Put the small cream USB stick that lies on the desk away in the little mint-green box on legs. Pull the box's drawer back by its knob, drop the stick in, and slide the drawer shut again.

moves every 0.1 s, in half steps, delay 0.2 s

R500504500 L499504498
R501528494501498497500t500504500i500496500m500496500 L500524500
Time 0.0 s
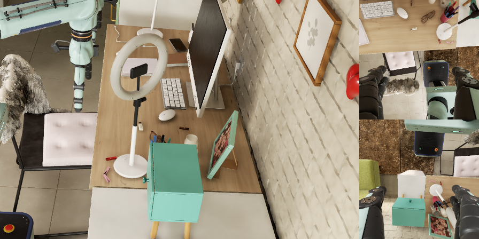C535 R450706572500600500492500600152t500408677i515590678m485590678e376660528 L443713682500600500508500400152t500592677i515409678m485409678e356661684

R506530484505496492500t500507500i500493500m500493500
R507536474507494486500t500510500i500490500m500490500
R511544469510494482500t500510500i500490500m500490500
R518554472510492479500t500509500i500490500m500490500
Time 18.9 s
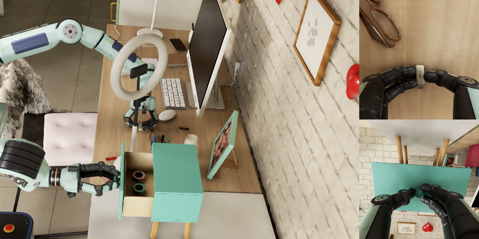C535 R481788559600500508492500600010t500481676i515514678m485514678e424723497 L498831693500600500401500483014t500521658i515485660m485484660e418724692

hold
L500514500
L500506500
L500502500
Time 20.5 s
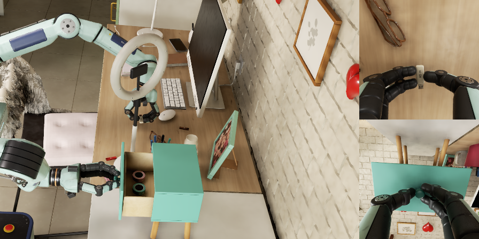C535 R481788559600500508492500600010t500481676i515514678m485514678e424723497 L498821693500600500401500483013t500521658i515485660m485485659e416718692

L490504499499498498500e488484510
L479484497499494498500
L467462493501490497500
L460450486500488500500
L455448482500486500500
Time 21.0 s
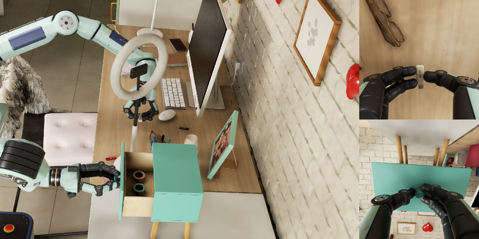C535 R481788559600500508492500600010t500481676i515514678m485514678e424723497 L496817693501600499402500481013t500520658i515485660m485485659e414714693

L452452481500486500500
L452454481499486498500
L451454479499486498500
L450456475500486500500
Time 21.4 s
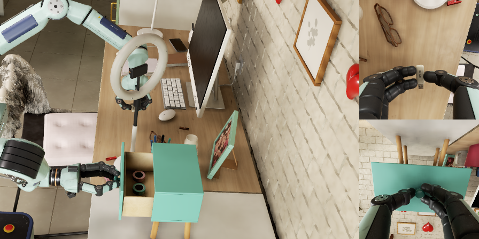C535 R481788559600500508492500600010t500481676i515514678m485514678e424723497 L487802690502600500404502472013t500520658i515485660m485485659e404698693

L448460471500484500500
L445464466499482498500e444446498
L440466462496480498500
L438472459496480498500
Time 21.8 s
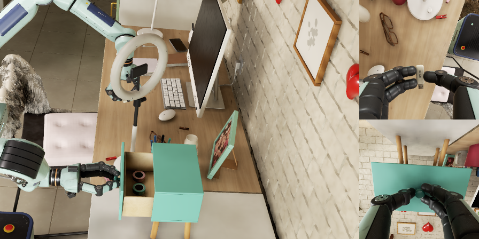C535 R481788559600500508492500600010t500481676i515514678m485514678e424723497 L475787684505600500408504460013t500520658i515485660m485485659e389681692

L439474454499480498500
L440476448499480498500
L442476447499480498500
L443480444497482499500
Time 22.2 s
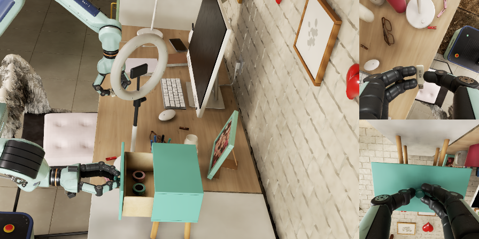C535 R481788559600500508492500600010t500481676i515514678m485514678e424723497 L462776674508600500415506447013t500520658i515485660m485485659e376671689

L444482439497482499500
L445484438498482497500
L449484435498482497500
L454486432498480497500
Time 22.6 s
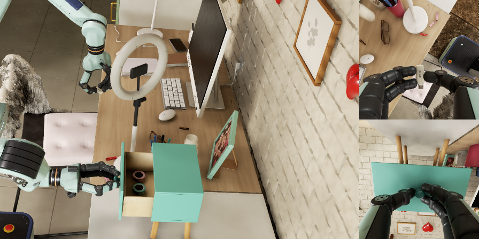C535 R481788559600500508492500600010t500481676i515514678m485514678e424723497 L450767662510599500424507435013t500520658i515485660m485485659e364664685

L461490428499478498500
L467492426499478498500
L473492425496478498500
L480492420495478496500
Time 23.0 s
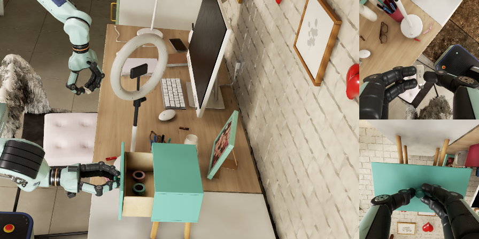C535 R481788559600500508492500600010t500481676i515514678m485514678e424723497 L441760647513599501435509425013t500520658i515485660m485485659e357660682

L485494417496478498500
L490494414496480498500
L491496413496480498500
L488498415495480496500
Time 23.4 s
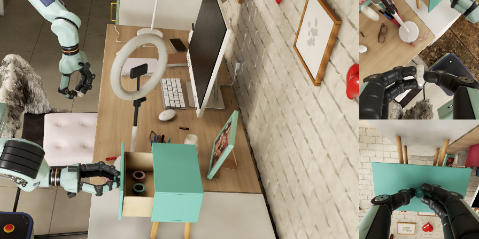C535 R481788559600500508492500600010t500481676i515514678m485514678e424723497 L437754630515599501448509415013t500520658i515485660m485485659e357659677

L486502416495480496500
L490506418497480495500
L497510418498480497500
L502512415496480498500
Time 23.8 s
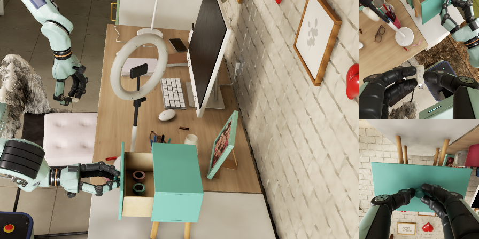C535 R480788559600500508492500600010t500481676i515514678m485514678e424723497 L435749612518598500462507408013t500520658i515485660m485485659e361659670

L504516414495480496500
L507520412497482495500
L512522411497486495500e538514445
L524522415497488495500
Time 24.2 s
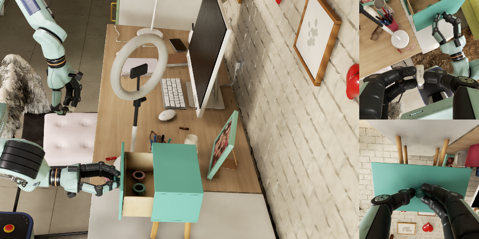C535 R480788559600500508492500600010t500481676i515514678m485514678e424723497 L435747596520598501475506403013t500520658i515485660m485485659e366660662

L535522421494488494500
L541524424496488493500
L547526425497490495500
L554528429497490495500
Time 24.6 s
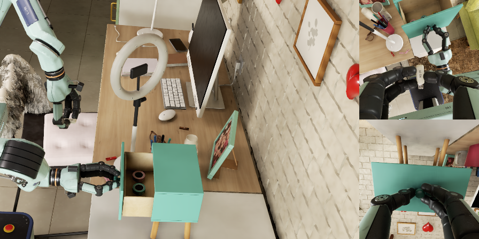C535 R480788559600500508492500600010t500481676i515514678m485514678e424723497 L441747576524597501487505401013t500520658i515485660m485485659e377665645

L560528438497488495500
L566526448496488493500
L574524457496488493500
L583526470496490493500
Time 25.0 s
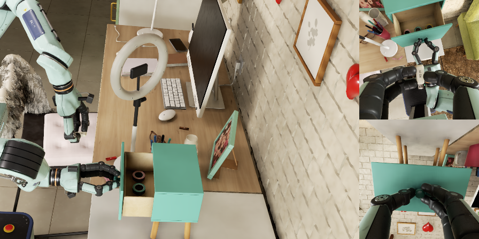C535 R480788559600500508492500600010t500481676i515514678m485514678e424723497 L452748563526597502494504400012t500520658i515485660m485485659e383670634

L587532484497492495500
L588540493497494495500
L587546499498494497500
L585552502498496497500e550560477
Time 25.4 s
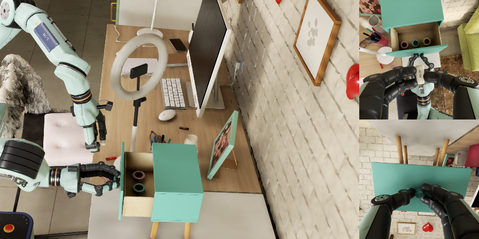C535 R480788559600500508492500600010t500481676i515514678m485514678e424723497 L469749557529596502502502400012t500520658i515485660m485485659e392680623

L581556505498496497500
L573554506498496497500
L559548503
L543540501499498498500
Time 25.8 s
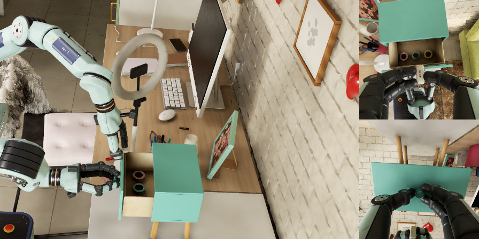C535 R480788559600500508492500600010t500481676i515514678m485514678e424723497 L487756557530595502506501400012t500520658i515485660m485485659e402693617

L529534500
L514528500
hold
L500522500499500498500
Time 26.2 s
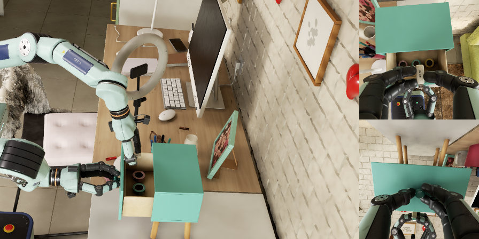C535 R480788559600500508492500600010t500481676i515514678m485514678e424723497 L496760558530595502508500400012t500520658i515485660m485485659e407703612

hold
L500520500
L502528496
L509542487
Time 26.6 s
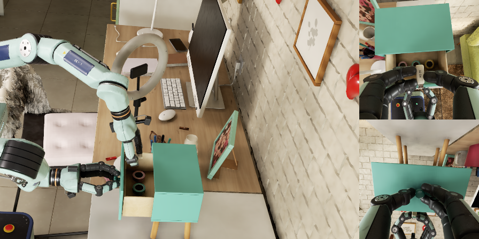C535 R481788559600500508492500600010t500481676i515514678m485514678e424723497 L497760558531595502508499400012t500520658i515485660m485485659e407703613

L512558482
L514570481
L516576487
L517578494
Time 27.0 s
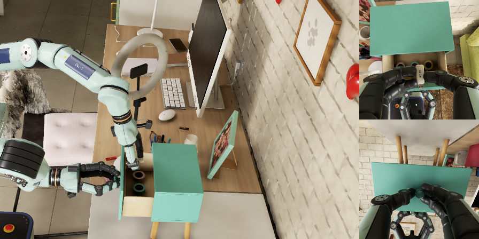C535 R480788559600500508492500600010t500481676i515514678m485514678e424723497 L499766555531595502508499400012t500520658i515485660m485485659e409710609

L518574498
L517566501
L516558502
L513552501
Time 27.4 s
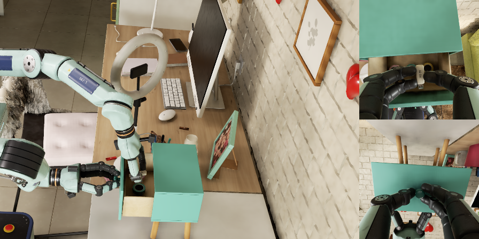C535 R480788559600500508492500600010t500481676i515514678m485514678e424723497 L502777554530595502508500400012t500520658i515485660m485485659e412717607

L507546500
L503538498
L501530497
hold
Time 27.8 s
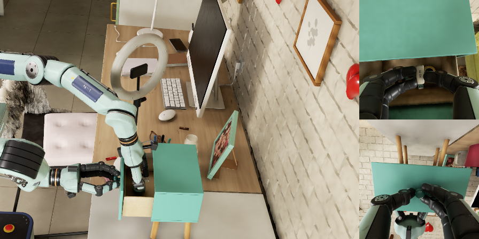C535 R480788559600500508492500600010t500481676i515514678m485514678e424723497 L505783554531595502508499400012t500520658i515485660m485485659e413720607

hold
hold
L500522500t500497499i500502499m500502499
Lt500501500i500501500m500501500
Li500499500m500499500
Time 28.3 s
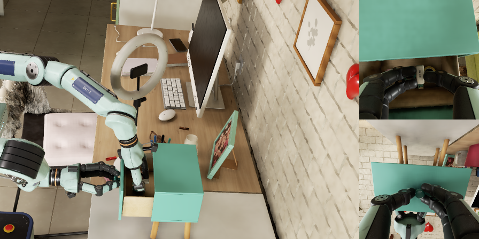C535 R480788559600500508492500600010t500481676i515514678m485514678e424723497 L505784554531595502508499400012t500520658i515485660m485485659e413720607

hold
Lt500501500i500498500m500498500
Lt500504500i500493500m500493500
Lt500507500i500490500m500490500
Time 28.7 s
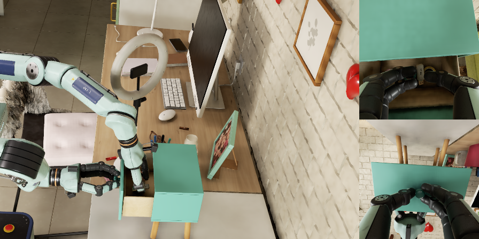C535 R480788559600500508492500600010t500481676i515514678m485514678e424723497 L505784554531595502508499400014t500522659i515485660m485485660e413720607

Li500491500m500491500
Lt500503500
hold
hold
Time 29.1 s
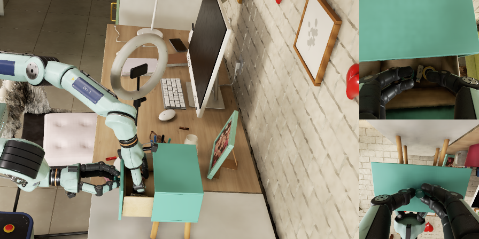C535 R480788559600500508492500600010t500481676i515514678m485514678e424723497 L505784554531595502508499400030t500528659i515475660m485475660e413720607

Li500499500
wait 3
L494504499
L489486498
L482466497
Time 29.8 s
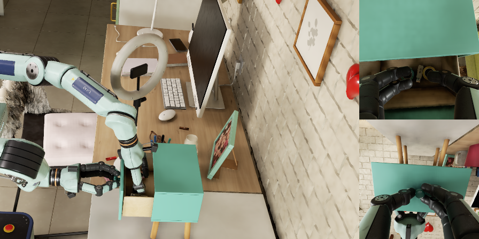C535 R481788559600500508492500600010t500481676i515514678m485514678e424723497 L504783554531595502508499400032t500528659i515474660m485474660e413720607

L478458500
L473450503
L470446505
L457444504
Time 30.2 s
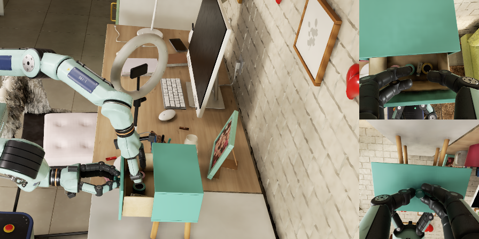C535 R481788559600500508492500600010t500481676i515514678m485514678e424723497 L501772554531595502508499400032t500528659i515473660m485474660e410714608

L446444504e470428527
L432454508
L420468509501502502500
L409486506
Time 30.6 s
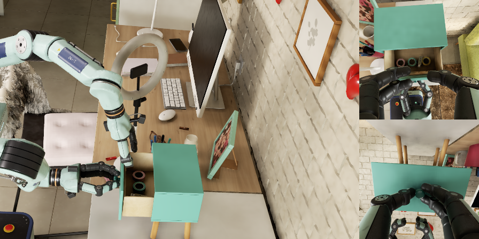C535 R481788559600500508492500600010t500481676i515514678m485514678e424723497 L489754555531595501508499400032t500528659i515473660m485474660e402695614

L403498508502504503500
L400504515503504505500
L399506520503504505500e454442551
L406510535502504506500
